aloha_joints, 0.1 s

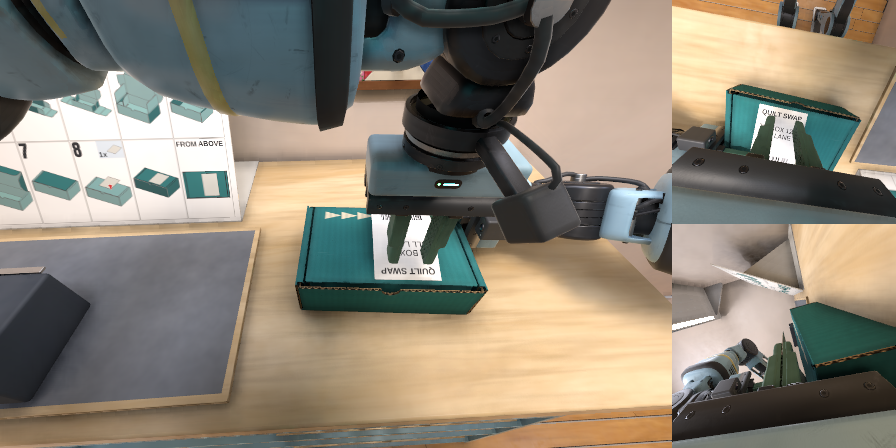R joints 143 61 -125 113 26 40 150, 492 -123 940, 8 100 -2, -4 -2 -100, 0. L joints 151 -1 -90 90 -65 90 87, 404 -94 959, 0 0 -100, 8 100 0, 26. Torso joints 279. Base. Head -3 46. Camera 233 -4 1181, 70 -4 -72, -5 -100 0
[2.627, -0.024, -1.569, 1.575, -1.128, 1.562, 1.518, 0.24, 2.490, 1.059, -2.179, 1.976, 0.452, 0.695, 2.612, 0.00, 0.279, 0.000, 0.000, 0.000, -0.051, 0.800]

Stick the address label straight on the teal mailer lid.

[2.620, -0.035, -1.572, 1.570, -1.132, 1.553, 1.521, 0.24, 2.490, 1.059, -2.179, 1.976, 0.452, 0.694, 2.611, 0.02, 0.279, 0.000, 0.000, 0.000, -0.050, 0.800]
